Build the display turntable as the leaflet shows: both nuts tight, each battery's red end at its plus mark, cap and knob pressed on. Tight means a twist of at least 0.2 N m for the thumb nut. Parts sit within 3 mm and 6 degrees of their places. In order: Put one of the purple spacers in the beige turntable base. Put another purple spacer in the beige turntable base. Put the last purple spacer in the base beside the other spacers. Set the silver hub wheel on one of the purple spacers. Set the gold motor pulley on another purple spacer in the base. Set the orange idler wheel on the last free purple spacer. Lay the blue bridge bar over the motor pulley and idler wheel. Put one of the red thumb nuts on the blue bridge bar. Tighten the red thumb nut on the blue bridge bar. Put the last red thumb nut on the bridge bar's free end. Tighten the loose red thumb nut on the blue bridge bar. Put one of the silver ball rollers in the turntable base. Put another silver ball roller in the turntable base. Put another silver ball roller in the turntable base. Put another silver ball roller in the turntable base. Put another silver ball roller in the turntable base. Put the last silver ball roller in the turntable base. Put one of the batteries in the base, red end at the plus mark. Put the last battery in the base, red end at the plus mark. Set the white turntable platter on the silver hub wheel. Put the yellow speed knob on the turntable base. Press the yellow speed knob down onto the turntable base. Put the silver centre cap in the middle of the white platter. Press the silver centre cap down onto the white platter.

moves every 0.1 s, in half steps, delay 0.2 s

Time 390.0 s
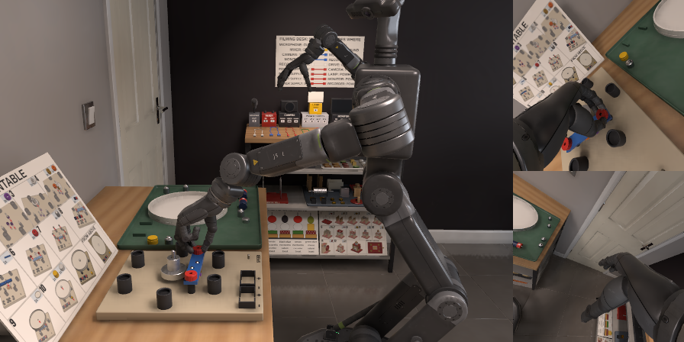C516 R534536680499600500403499524096t515488623i521606624m504606625r487607622l472604602e611527719 L464608483501600501599499487011t515467623i523442625m506440624r490460563l479461557e554529449

L498500500500500498500r500500497l500500498
Li498513495r500500497l500500498
hold
Lr500499497l500499498
hold
L498500500500502500500
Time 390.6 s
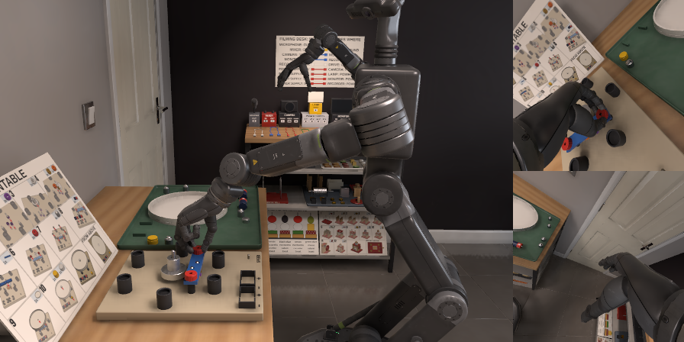C516 R534536680499600500403499524096t515488623i521606624m504606625r487607622l472604602e611527719 L464608483501600500599499487011t515468623i524442625m506440625r490460559l479460554e554529449

L498500500500510500500r499499499l500499499
L500500500500520500500
L500500502500530498500
L500500502500532498500t501476491r500499499
L500498502500532500500t500473489i497515494m500513494l500500499
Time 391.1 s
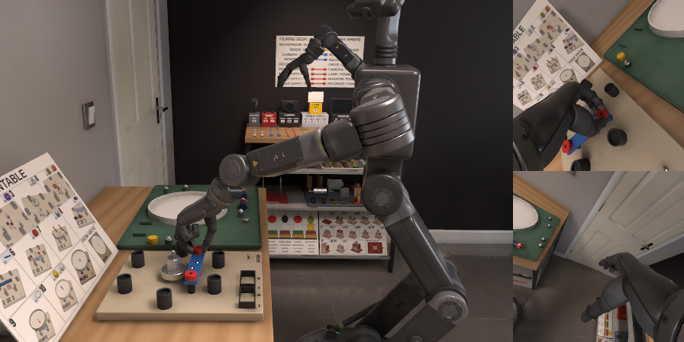C516 R534536680499600500403499524096t515488623i521606624m504606625r487607622l472604602e611527719 L464608483501600500597499478011t517467623i524442625m506440625r490458557l479458552e554529449

L500498502500528500500t500475490m500511494
Lt499472488i497517493m500513494
L501498504500506500500t499469486i496519492m500514493
Lt499468484i495519491m500515492
Lt498468484
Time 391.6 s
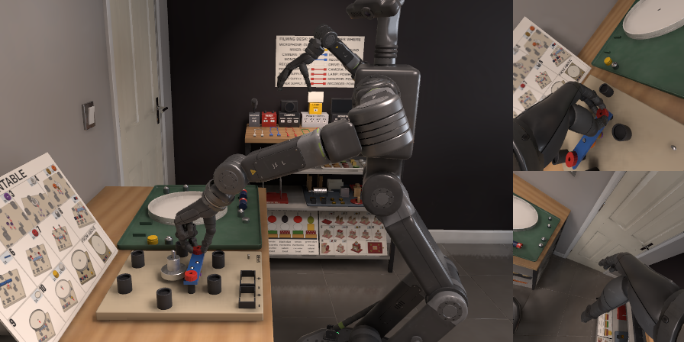C516 R534536680499600501403499524096t515488623i521606624m504606625r487607622l472604602e611527719 L464608482501600500591499458010t519466623i525442625m505441624r490457556l479458551e553529449

hold
L499498504502502498500
hold
Lt497469485i497522491
hold
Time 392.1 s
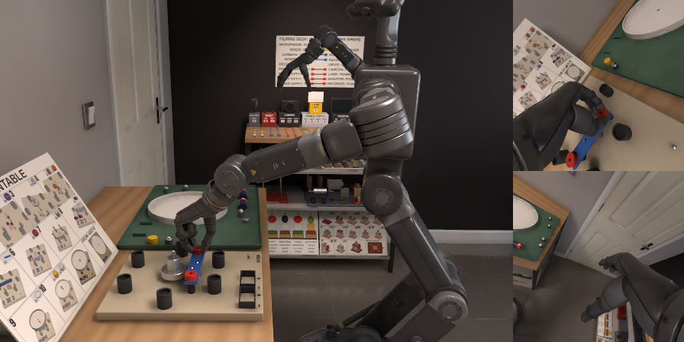C516 R534536680499600501403499524096t515488623i521606624m504606625r487607622l472604602e611527719 L464608482501600500590499457010t519466623i522440625m506441624r490457556l479458551e553529449

L501498504500504498500t501465483i499523491m500517491
L500498502500512498500
L501500504500520498500
L503500506500524498500
L505500505500518500500
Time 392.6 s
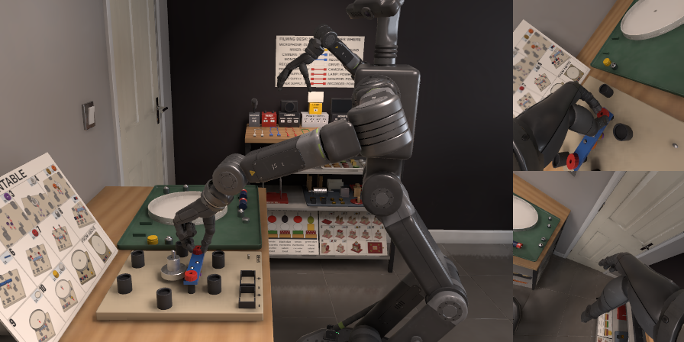C516 R534536680500600501403499524096t515488623i521606624m504606625r487607622l472604602e611527719 L464608482501600500588499453010t522468624i517442625m508443624r490457556l479458551e552530450

L507500507502510500500
hold
Lt495464482
L507500507500502498500
hold
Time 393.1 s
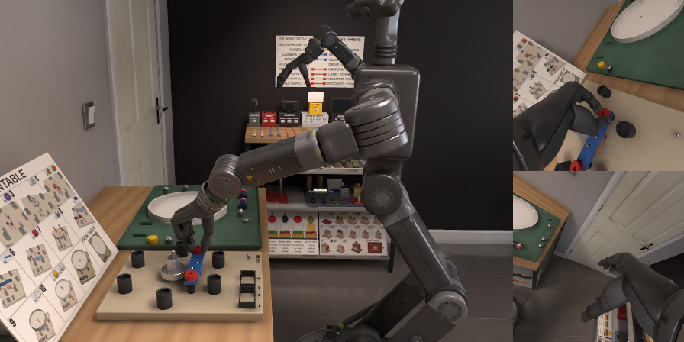C516 R534536680500600501403499524096t515488623i521606624m504606625r487607622l472604602e611527719 L463608482500600500583500444010t524467624i517442625m508444624r490457556l479458551e552530450

hold
L507500505500508498500
L507500505500516498500t494464482
L507500505502518498500
L507500507502518498500
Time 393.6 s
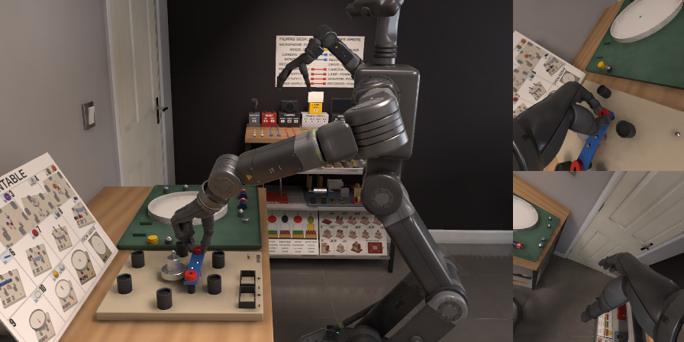C516 R534536680500600501403499524096t515488623i521606624m504606625r487607622l472604602e611527719 L463608482500600499581499442009t524467624i517442625m508444624r490457556l479458551e551530450

hold
L507500507500508498500t491464482i503522491
hold
hold
Lt497462482i494524490m497514494
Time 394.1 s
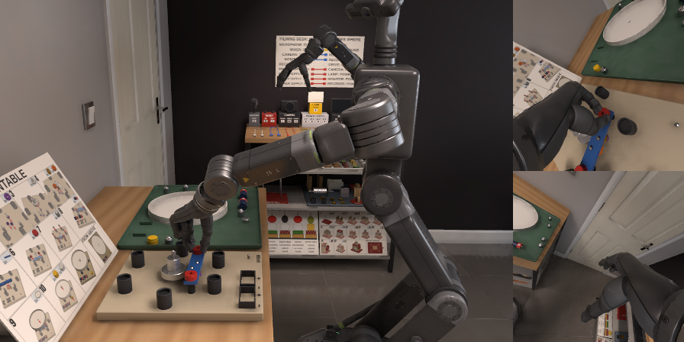C516 R534536680500600501403499524096t515488623i521606624m504606625r487607622l472604602e611527719 L463608482500600499576499435009t524467624i522441626m508445623r490457556l478458551e550530450

Lm497514493
Li492522490
L507502505502506498500t498462481
L507502505499514496500
L505502505499520496500
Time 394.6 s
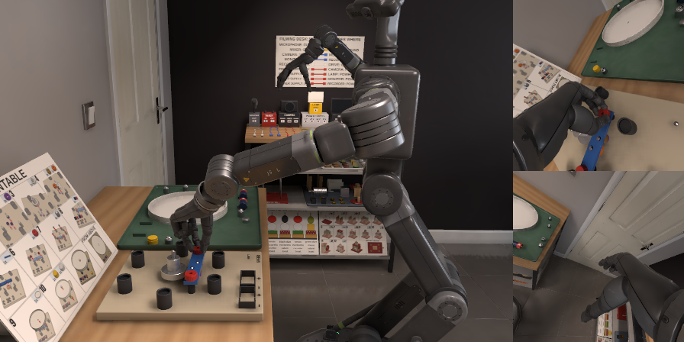C516 R534536680500600501403499524096t515488623i521606624m504606625r487607622l472604602e611527719 L463607482500600499575500434008t523467624i526442626m507446623r490457556l478458551e550530450

L505502507499524496500
L505502507502522498500
L505502505502518498500i494524489
L505500505500512498500
hold
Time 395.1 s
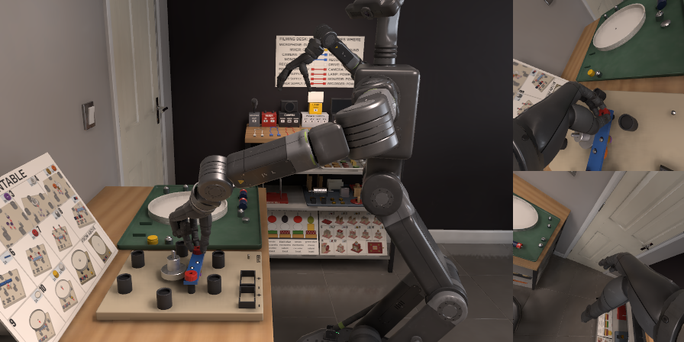C516 R534536680500600501403499524096t515488623i521606624m504606625r487607622l472604602e611527719 L463607482500600500563500422006t526466624i525441627m506448623r490457556l478458551e547531451

Lt493464482m499511494
hold
hold
Lt492467484i494522490m499508495
Lt491469486i495521491m499507496
Lt490471488i493519492m499506497
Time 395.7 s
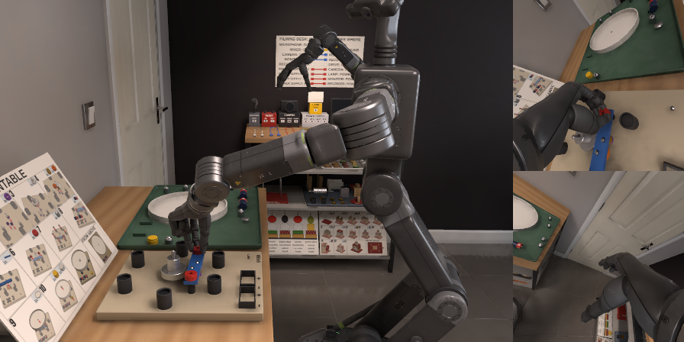C516 R534536680500600501403499524096t515488623i521606624m504606625r487607622l472604602e611527719 L463607482500600500560500420006t527466624i527442626m507449622r490457556l478458551e546532451

Lt490473489
Lt490474489m500506497
L505502505t491475490
Li494519492m500505497
Lt490476490
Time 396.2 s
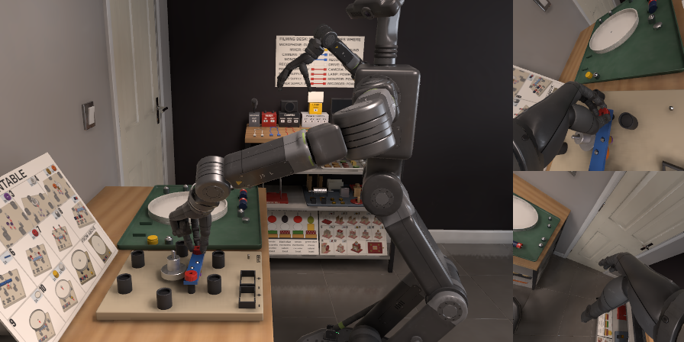C516 R534536680500600501403499524096t515488623i521606624m504606625r487607622l472604602e611527719 L463607482500600500560500420006t525466624i527441627m505448623r490457556l478458551e547531451

hold
Lt495488496i496510497m500502499
Lt501500500i499500500m501500500
Lt501501500i500499500m500499500
Lt500502500i500499500m501498500
Li500499499m500497500
Lt499502500i500498500m500496501
Lt495508500i499491498m501487502r500501504l500501503
Lt493513500i498486498m501477503r500502506l501502505
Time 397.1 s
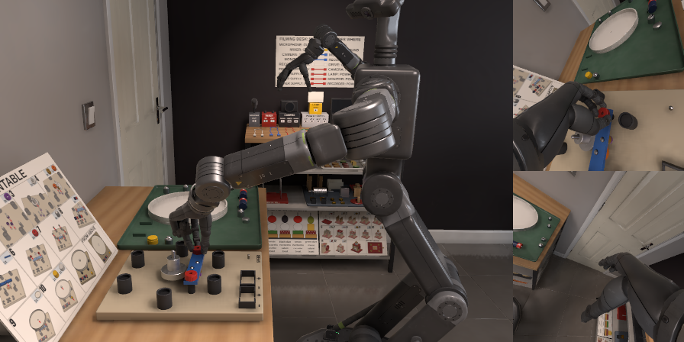C516 R534536680500600501403499524096t515488623i521606624m504606625r487607622l472604602e611527719 L463608482500600500560500420011t526469624i527438627m505447622r490457556l478458551e547531451

Lt492511500i498489499m502471503r500503507l500502507
Lt494505500i498495500m502474503r500501505
Lm501496501r500500504l500500503
Lm500506500l500500502
Lt499500500m499508500
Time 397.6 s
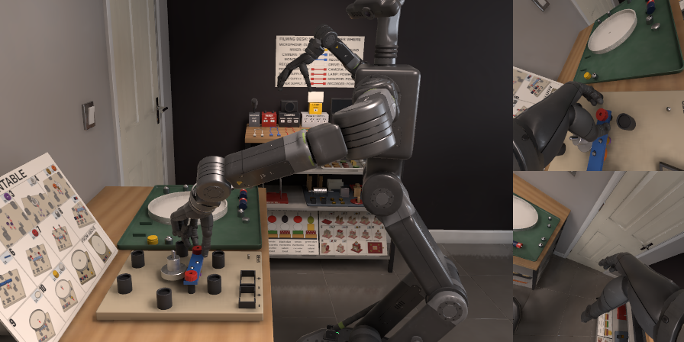C516 R534536680499600500403499524096t515488623i521606624m504606625r487607622l472604602e611527719 L464608483501600499560499420045t516481624i524425625m507417625r490460564l479461558e547532451

hold
hold
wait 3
Lt500496500i500505500m500505500
L500498502
Lt500496500i500505500m500505500
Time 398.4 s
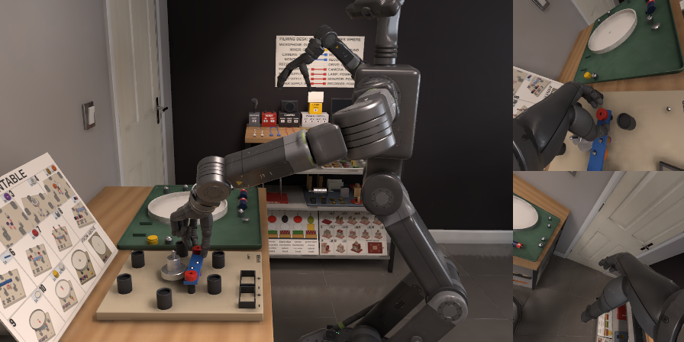C516 R534536680499600500403499524096t515488623i521606624m504606625r487607622l472604602e611527719 L464608483501600499560499420039t515480624i524426625m506426625r490460566l479461560e546532451

L500498502t500496500i500505500m500505500
Lt500496500i500505500m500505500
Lt500496500i500505500m500505500
Lt500496500i500505500m500505500
Lt500496500i500505500m500505500
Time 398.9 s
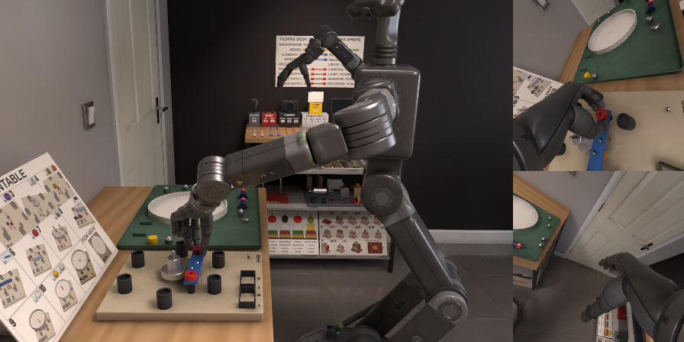C516 R534536680499600500403499524096t515488623i521606624m504606625r487607622l472604602e611527719 L464608483501600499560499420024t515474624i524435625m506435625r490460566l479461560e547531451

Lt500499500i500505500m501500500
Lt500493499i499503499m500503499
Lt501480494i498508497m499509496r500500498l500500498
L500500500500506498500t502476492i498511496m499512495r500500497l501500497
L500498502500514500500t502477492i498512496m500511495r500500497
L501498504500522500500m500512495r500500497l501499497
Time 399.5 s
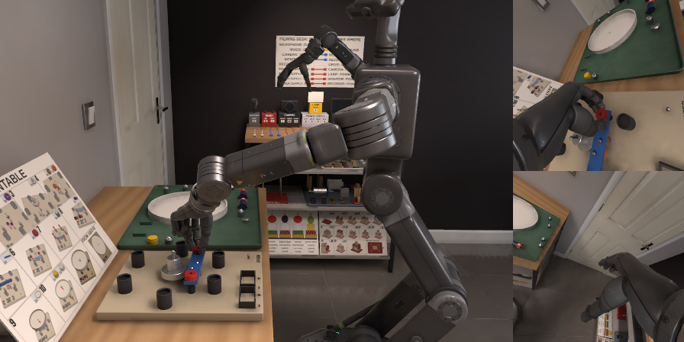C516 R534536680499600500403499524096t515488623i521606624m504606625r487607622l472604602e611527719 L464608483501600499559499419015t516469624i523439625m506438625r490460564l479461558e546532451

L503500504500528500500t501477491i498513495m500513494r500500497
L503500506500530498500t501473489i498514495m499514494l500500498
L505500505500526498500t500470487i498516494m499515493r500499497l500500498
L505498505500520498500t500469487l500500498
Lr500499497l500499498
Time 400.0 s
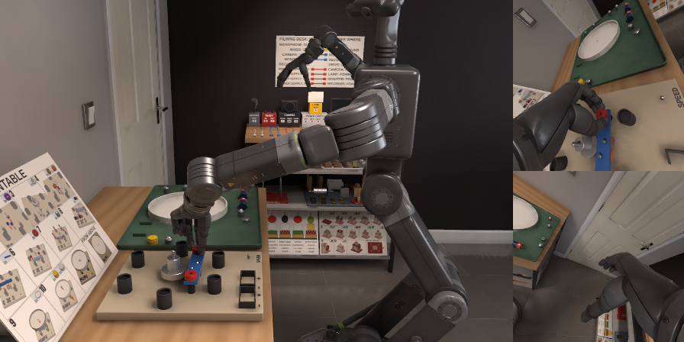C516 R534536680500600501403499524096t515488623i521606624m504606625r487607622l472604602e611527719 L464608483501600499540499408014t518469624i523440625m505440625r490459560l479460554e542533453

Lt499470487m501515493l500499498
hold
Lt498470487r500499499l500499499
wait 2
L505498505500510500500t497470486r500499499
L507498505500518500500
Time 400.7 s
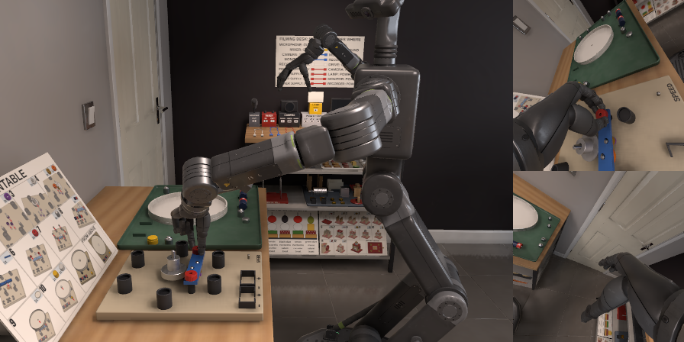C516 R534536680500600501403499524096t515488623i521606624m504606625r487607622l472604602e611527719 L464608483501600499536499407013t519468624i524441625m505439625r490458556l479458551e541533453

L507498505500520498500
L507498503500520498500t496470487m500516492
L509498502500518498500
L509498504498514498500
Lt494471487
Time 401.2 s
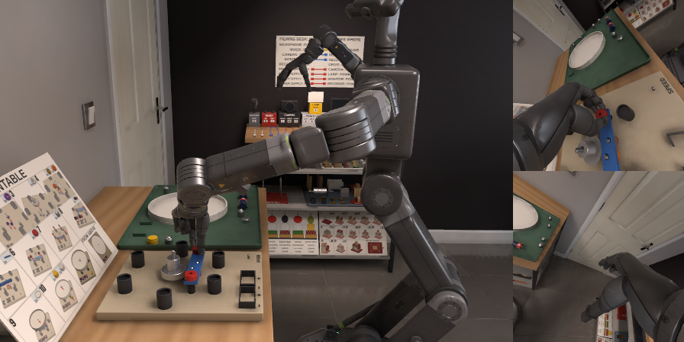C516 R534536680500600501403499524096t515488623i521606624m504606625r487607622l472604602e611527719 L464608483500600500522500402013t519468624i524441625m504439625r490457556l478458551e539534455

L507498503500504498500
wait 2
Lt496478492i498511496m501513494
L504500501t497492498i499504499m501504498
L502500502t500501500i500499500m500499500
L500500502t500501500i500499500m500498500
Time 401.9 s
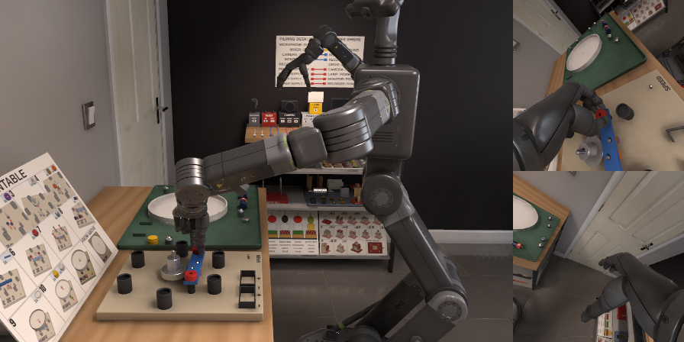C516 R534536680500600501403499524096t515488623i521606624m504606625r487607622l472604602e611527719 L464608483500600499519499402013t519468624i524441625m504439625r490457556l478458551e538534455

L498500500t500501500i500498500m500498500
L496498499t499502500i500498500m500498500
Lt499505500i500494500m500495500r500501502l500501501
Lt497505500i500493500m501494500r500501505l500502504
Lr500501505l500501504
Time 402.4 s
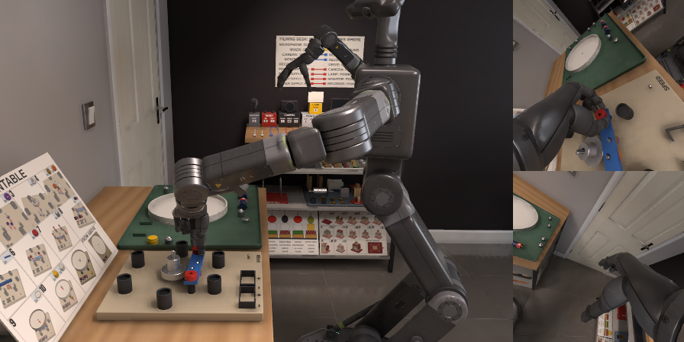C516 R534536680499600500403499524096t515488623i521606624m504606625r487607622l472604602e611527719 L464608483501600499519499402019t519471624i524437625m504436625r490457556l479458551e537535455

Lt497502500m501498500r500501505l500501505
Lr500501505l500501505
L500496502m501500500r500501504
L500492502r500501503
L498484502
